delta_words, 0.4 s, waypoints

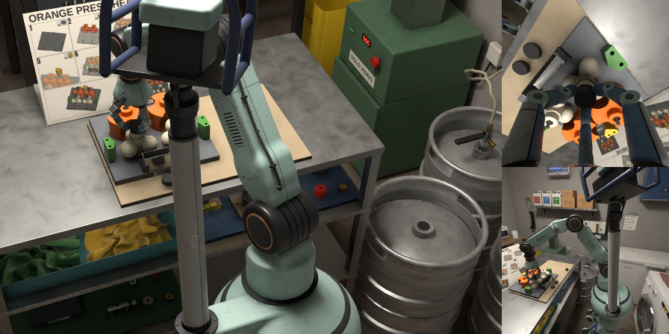R -229 1324 1540, 1 100 0, -62 0 79, 30, tips 0 -22 146, 19 11 147, -20 13 146. Base. Camera 1444, 3 69 73, 100 -4 0

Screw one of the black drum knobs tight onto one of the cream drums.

R up 1 cw 43 close 15t500513494i482491490m518488490 B500500500
